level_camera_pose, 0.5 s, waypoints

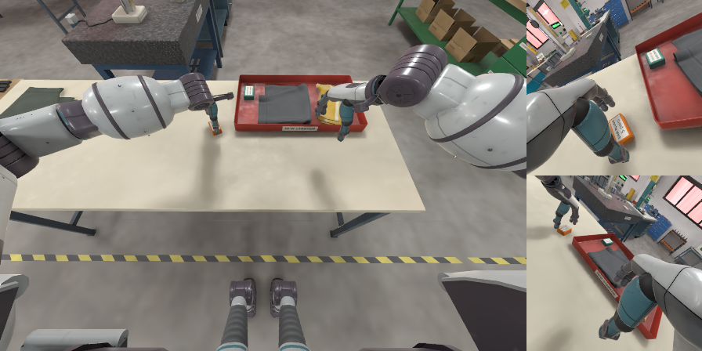R 225 437 429, 0 100 0, -41 0 91, 100, tips 21 -3 153, 30 118 155, 6 118 154. L -218 565 578, 0 100 1, 33 1 -94, 98, tips 21 1 153, 30 -117 155, 6 -117 155. Base. Head 0 62. Camera 633, 0 88 47, 100 0 0
R556609357500600500459500591100t500500500i500500500m500500500 L446641394500600501533501406098t500500500i500500500m500500500 B500500500 E500500

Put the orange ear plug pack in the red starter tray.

L445642395500600501535501406096t500498500i500501500m500503500 E499500
